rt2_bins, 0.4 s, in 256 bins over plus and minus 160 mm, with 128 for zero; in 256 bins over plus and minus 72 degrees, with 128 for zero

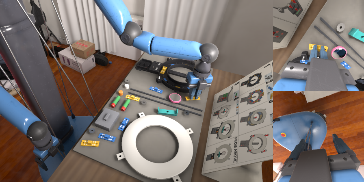R 136 -214 553, 0 0 -100, 0 -100 0, 94. L 621 251 805, 0 0 -100, -83 -56 -1, 13. Base. Camera 658 -408 1393, -32 65 -69, 88 47 3

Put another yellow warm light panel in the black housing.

0 128 128 128 128 128 128 0 96 147 147 128 128 105 255 128 128 128
